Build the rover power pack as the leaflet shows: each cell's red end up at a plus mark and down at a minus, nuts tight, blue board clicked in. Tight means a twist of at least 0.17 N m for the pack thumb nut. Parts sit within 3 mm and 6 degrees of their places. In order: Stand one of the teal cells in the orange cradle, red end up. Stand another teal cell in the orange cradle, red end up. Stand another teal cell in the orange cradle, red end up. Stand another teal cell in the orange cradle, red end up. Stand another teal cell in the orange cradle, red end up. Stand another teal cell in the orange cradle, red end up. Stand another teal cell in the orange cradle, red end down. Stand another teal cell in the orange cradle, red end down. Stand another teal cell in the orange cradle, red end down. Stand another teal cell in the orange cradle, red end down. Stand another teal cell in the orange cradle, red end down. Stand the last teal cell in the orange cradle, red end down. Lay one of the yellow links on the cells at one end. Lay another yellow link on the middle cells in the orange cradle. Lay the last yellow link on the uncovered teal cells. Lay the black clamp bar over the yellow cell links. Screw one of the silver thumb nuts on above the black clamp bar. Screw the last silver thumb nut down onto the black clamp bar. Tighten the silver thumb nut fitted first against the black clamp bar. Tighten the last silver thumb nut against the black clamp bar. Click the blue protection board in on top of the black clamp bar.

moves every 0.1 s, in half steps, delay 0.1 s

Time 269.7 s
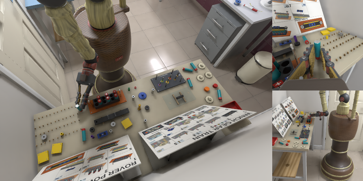C561 R423684328483531406402501518017e431560376

R500502502
R500504502
R500506502
R502506502
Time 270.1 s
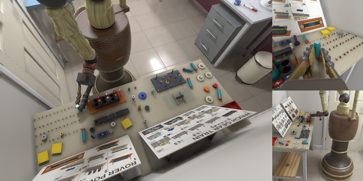C561 R423685328483531406402501518017e431560375

R502506502
R500506502
R500496502
hold
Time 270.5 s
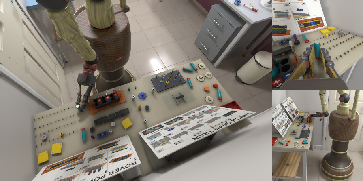C561 R423686328483530406402500518017e431562375

hold
hold
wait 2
R501496504500500500514
hold
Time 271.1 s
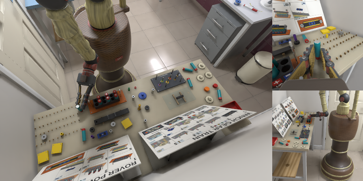C561 R423686328483531406402500518017e431561375

hold
hold
hold
hold
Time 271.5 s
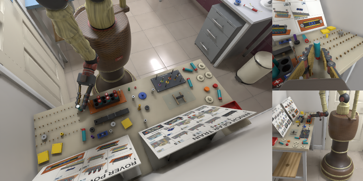C561 R423686328483531406402500518025e431561375

hold
hold
R500494500506500499500
R500488500521500497500
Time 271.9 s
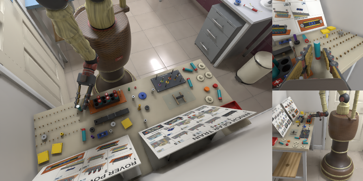C561 R423686328483532407402500518031e431561375

R500482498533500494500
R500478500543500494500
R500478500549500492500
R500476498556500491500
